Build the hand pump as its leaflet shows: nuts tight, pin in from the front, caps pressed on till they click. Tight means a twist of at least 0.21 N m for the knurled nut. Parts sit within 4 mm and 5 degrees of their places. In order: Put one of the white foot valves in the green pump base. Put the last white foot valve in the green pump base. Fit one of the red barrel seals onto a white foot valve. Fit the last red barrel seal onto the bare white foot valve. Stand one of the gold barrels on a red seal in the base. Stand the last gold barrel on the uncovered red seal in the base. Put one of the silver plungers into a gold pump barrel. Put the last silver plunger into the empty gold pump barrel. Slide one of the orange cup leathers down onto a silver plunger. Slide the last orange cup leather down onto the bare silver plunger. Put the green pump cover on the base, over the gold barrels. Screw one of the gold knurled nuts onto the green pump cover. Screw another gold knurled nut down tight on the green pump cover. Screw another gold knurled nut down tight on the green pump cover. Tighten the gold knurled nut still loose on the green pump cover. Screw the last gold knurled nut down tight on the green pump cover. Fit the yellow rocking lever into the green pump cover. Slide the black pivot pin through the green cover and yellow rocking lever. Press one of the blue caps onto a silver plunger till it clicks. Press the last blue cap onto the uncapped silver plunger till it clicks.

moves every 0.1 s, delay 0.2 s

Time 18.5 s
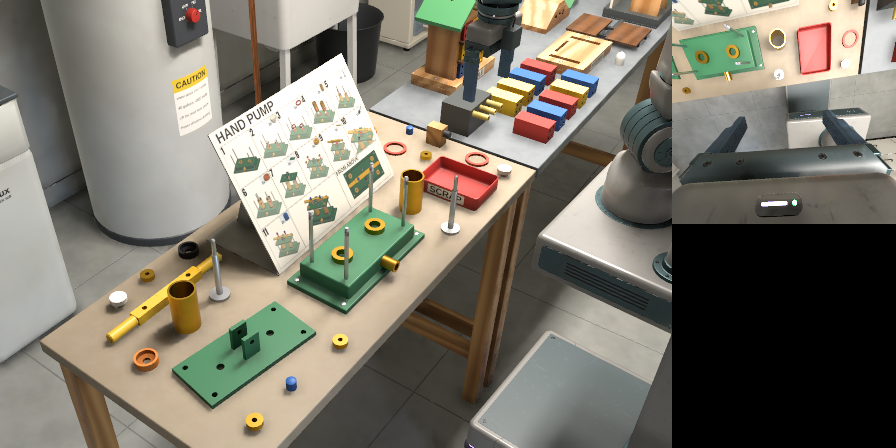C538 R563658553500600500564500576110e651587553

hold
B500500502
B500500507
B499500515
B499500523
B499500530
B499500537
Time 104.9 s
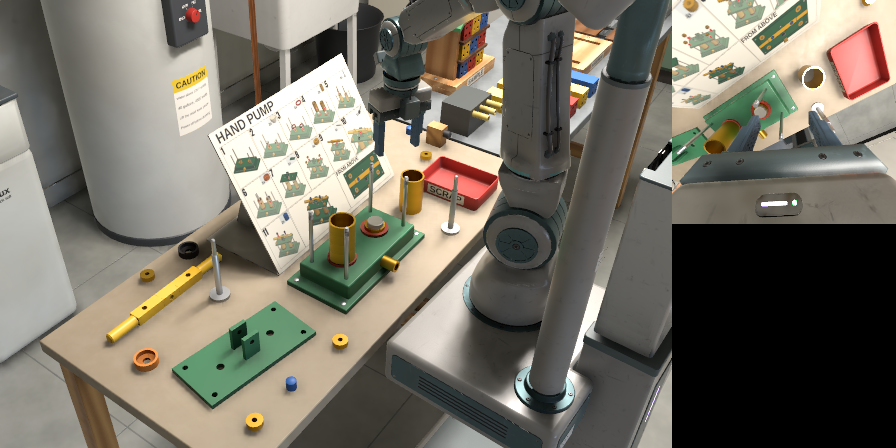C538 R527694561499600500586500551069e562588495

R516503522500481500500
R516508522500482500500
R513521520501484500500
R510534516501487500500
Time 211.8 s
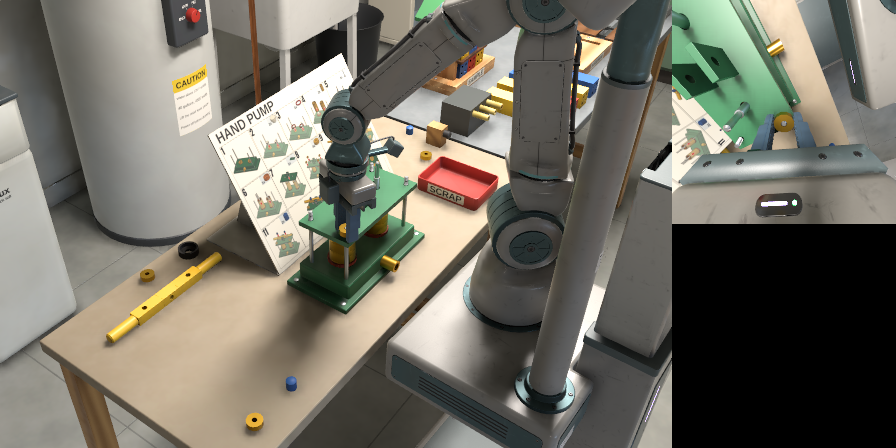C538 R500704505500600500533500405027e564588487

R500502500500513500500
hold
hold
R500502500500500500515
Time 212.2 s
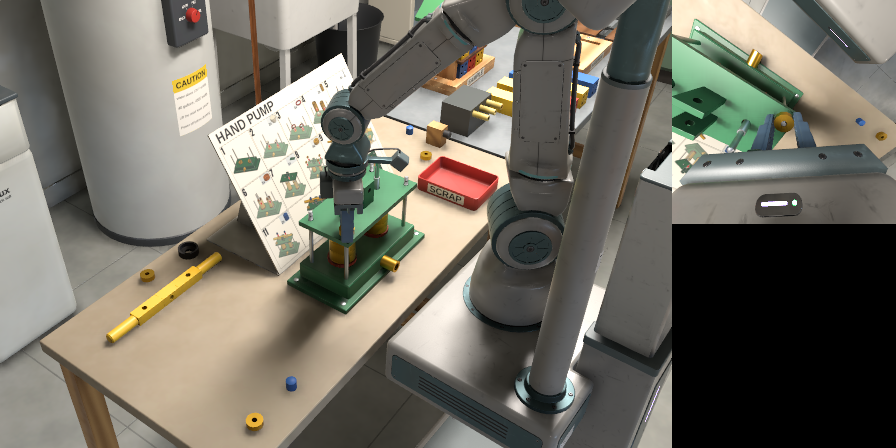C538 R500704505500600500504500400027e563588487

R500502500500500500506
hold
R500500500500500500495
R501499500500496500500
R500499500500477500496
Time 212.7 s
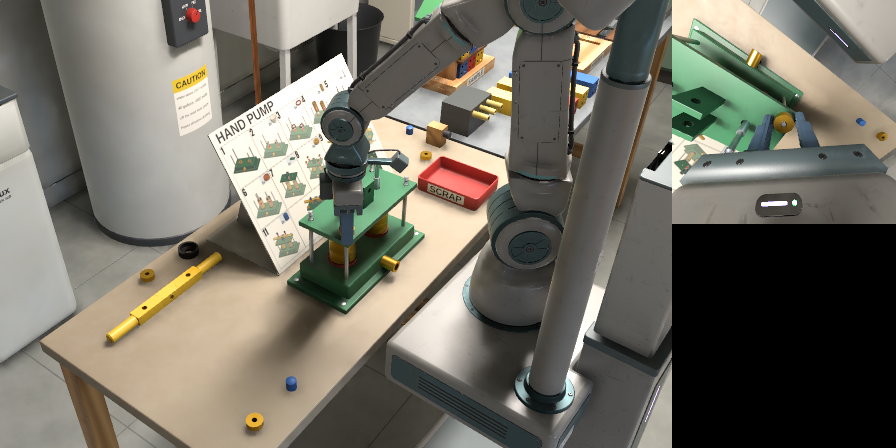C538 R500705505501600500504500400037e563588487

R500500500500457500500
R500500500500445500500
R500500500500443500500
R501500500500443500500
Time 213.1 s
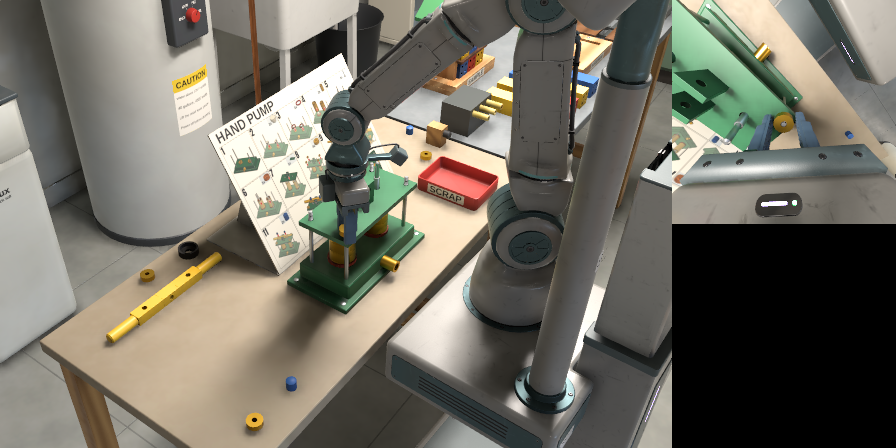C538 R500705505500600500553500415033e563588487

R500500501500443500500
R500500501500442500500
R500499500500442500500
R501500500500443500500
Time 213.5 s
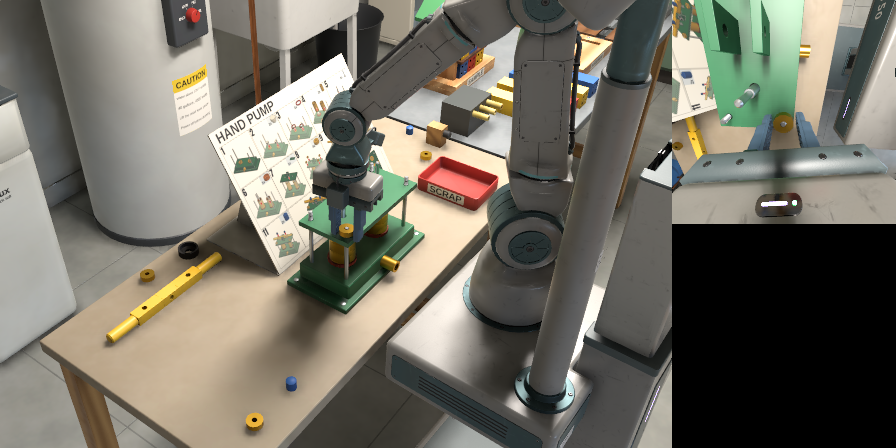C538 R500705505500600501598500481033e564588487

R500500500500443500500
R500500500500443500500
R500500500500443500500
R500500500500443500500
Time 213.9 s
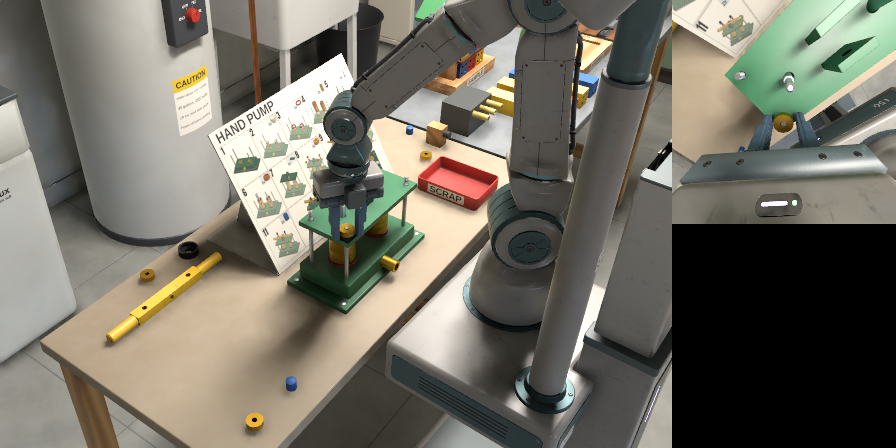C538 R500705505499600500586500550033e564588487

R500500500500443500500
R500500500500442500500
R501500500500442500500
R500500500500443500500
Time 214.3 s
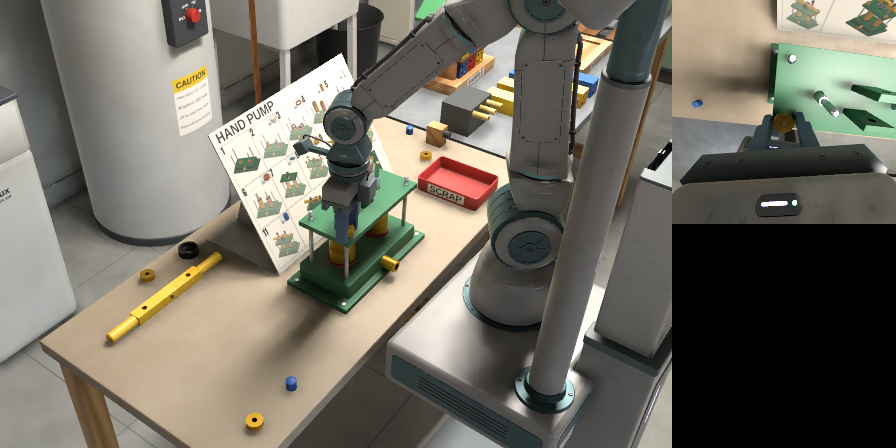C538 R500705505499600500512500599033e564588487

R500500500501443500500
R500500500501443500500
R500500499500442500500
R500500499500443500500
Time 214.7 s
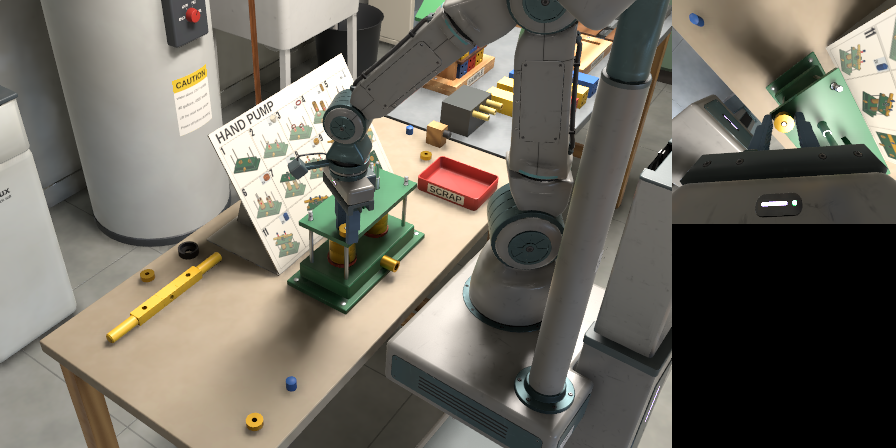C538 R500705505499600500443500582033e564588487

R500500500500443500500
R500500500500443500500
R500500500500443500500
R500500500500443500500
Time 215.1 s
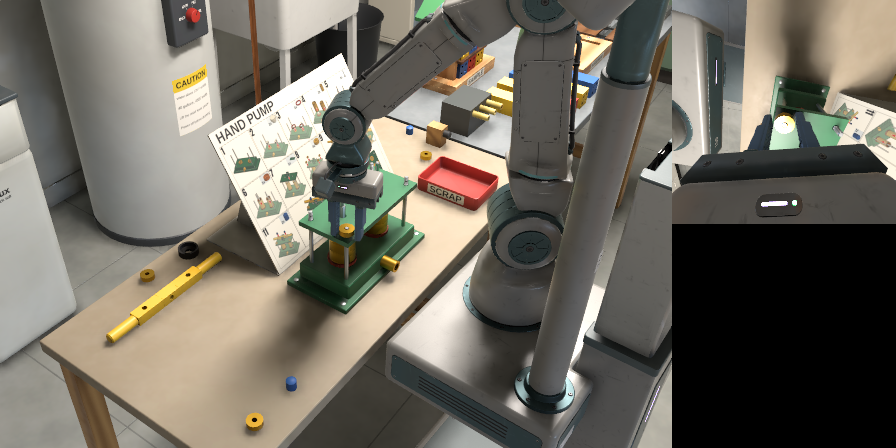C538 R500705505500600499401500515033e564588487

R501500501500442500500
R500500501500442500500
R500500500500447500500
R500499500500466500500
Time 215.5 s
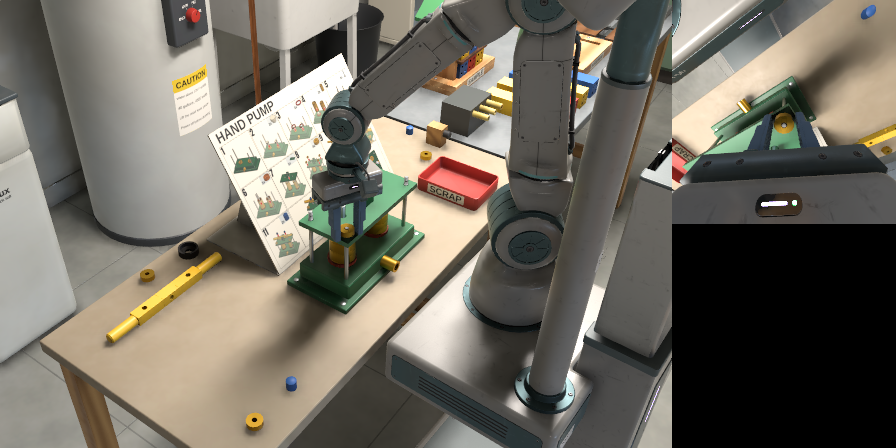C538 R500705505501600500429500430033e563588487

R500499500500486500500
R500500500
hold
R500500500500501500495
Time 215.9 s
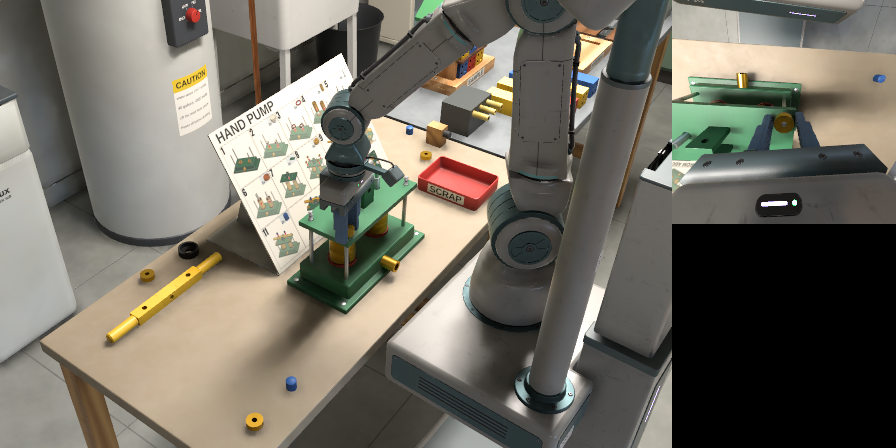C538 R500704505501600500454500411033e563588487

hold
hold
R500500500500500500495
hold
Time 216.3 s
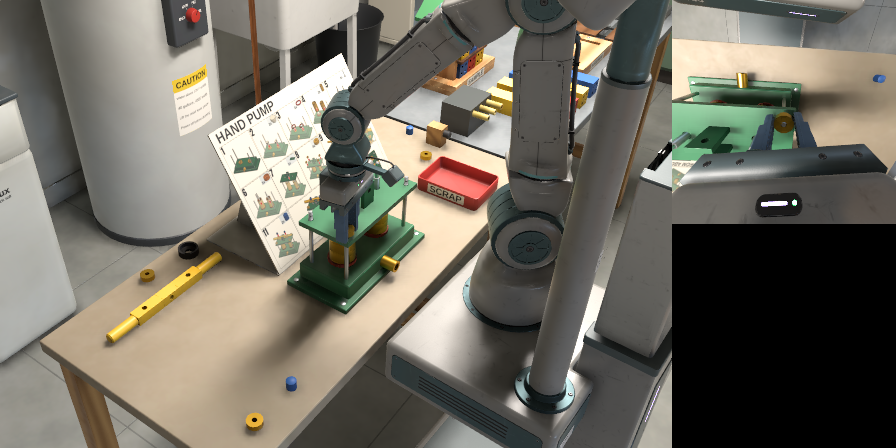C538 R500704505501600500453500412026e563588487

R500500500500500500495
hold
hold
R500500500500503500500
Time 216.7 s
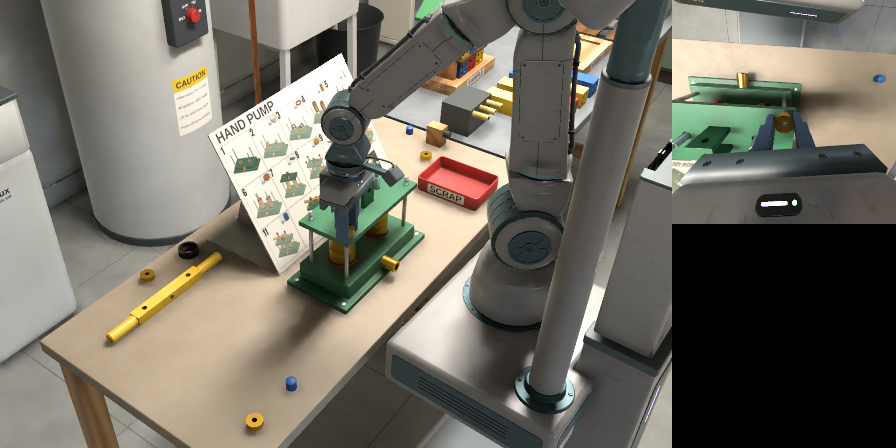C538 R500704505501600500453500412025e563588487

R500500500500522500500
R500500500500544500500
R500500500500555500500
R500500500500557500500
R500500500500558500500
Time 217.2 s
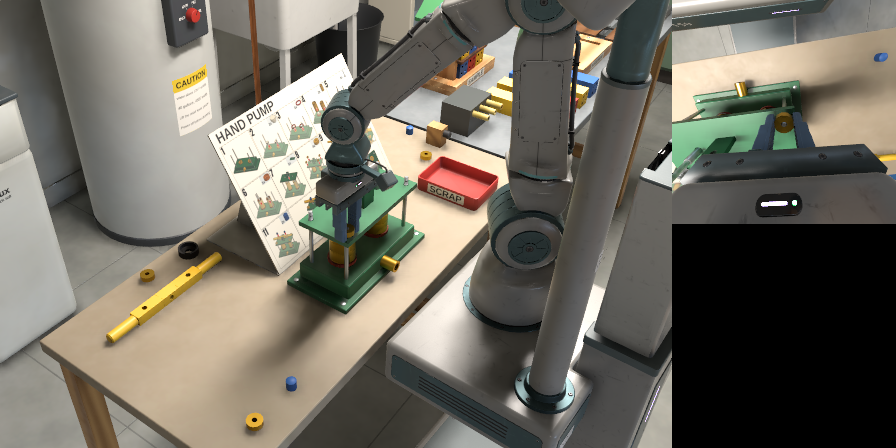C538 R500704505501600500422500438025e563588487

R500500500500558500500
R500500500500557500500
R500500500500557500500
R501500500500557500500
